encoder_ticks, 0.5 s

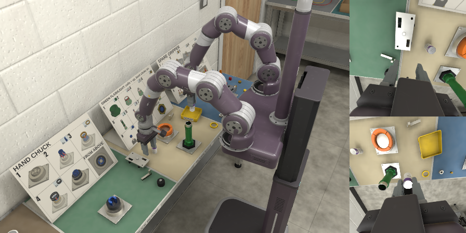R joints -17 19 33 102 -2 26 19, 394 -88 209, 0 -1 -100, 0 -100 1, 25. L joints 3 44 28 83 1 25 -12, 475 211 112, -1 -1 -100, -13 -99 1, 48. Torso joints 819. Base. Camera -197 1077 1221, 39 -66 -64, -88 -48 -5
1852,2260,2428,3206,2028,2348,2265,25,2084,2552,2371,2990,2059,2336,1917,48,819,0,0,2048

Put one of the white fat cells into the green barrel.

1680,2264,2395,3174,2046,2413,2419,17,2090,2571,2373,2976,2058,2323,1997,48,819,0,0,2048
